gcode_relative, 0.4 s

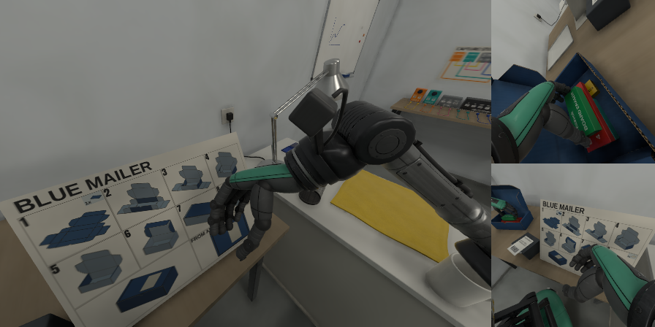R 341 -3 974, -46 38 -80, 76 64 -12, 40, tips 15 19 124, 21 75 125, 4 74 125, -12 75 122, -28 77 109. L 198 707 821, 14 19 -97, -79 62 0, 96, tips 15 10 124, 21 -105 124, 4 -104 125, -12 -97 122, -28 -96 106. Base. Camera 205 -8 1204, 81 -9 -58, -9 -100 2

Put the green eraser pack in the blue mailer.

T1 G91 G1 X0.0 Y0.0 Z0.0 A0.0 B0.0 C0.0 S40.2
T2 G91 G1 X-0.5 Y-0.2 Z-4.5 A-0.2 B0.0 C-0.1 S96.0
T2 M100 (thumb) -1.1 39.7 -3.1
T2 M100 (index) 0.7 -24.6 -4.5
T2 M100 (middle) 0.0 -15.1 -0.9
T2 M100 (ring) 0.0 -2.2 0.0
T2 M100 (little) 0.1 -2.0 -1.0
